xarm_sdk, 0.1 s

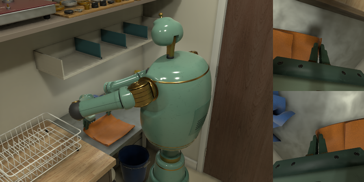R 500 -7 907, 18 1 -98, -98 0 -18, 5. L 503 195 906, 18 0 -98, 98 0 18, 6. Base. Camera -610 1098 1919, 54 -69 -48, -79 -61 -1
right.set_servo_cartesian([500.4, -6.5, 906.6, -169.8, 0.3, -90.0])
right.set_gripper_position(35)
left.set_servo_cartesian([502.9, 194.8, 906.1, 169.8, 0.0, 89.9])
left.set_gripper_position(47)
base.move(0.0, 0.0, 0.0)

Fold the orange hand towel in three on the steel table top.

right.set_servo_cartesian([499.4, -7.0, 909.5, -169.6, 0.1, -90.0])
right.set_gripper_position(0)
left.set_servo_cartesian([501.8, 194.8, 909.1, 169.6, 0.1, 89.9])
left.set_gripper_position(39)
base.move(-0.1, 0.0, 0.0)
